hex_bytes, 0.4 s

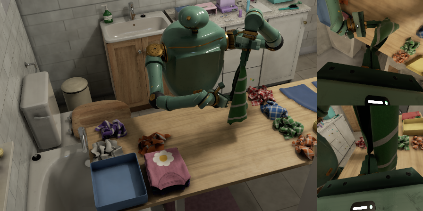R 291 1023 1340, 73 41 55, 60 0 -80, 2. L 340 823 1335, -23 90 -36, 89 35 31, 2. Base. Camera 1243, -4 62 79, 100 7 0

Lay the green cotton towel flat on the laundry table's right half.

8037DC7F17FC8087F9F7D800800800800800800FFF800800800
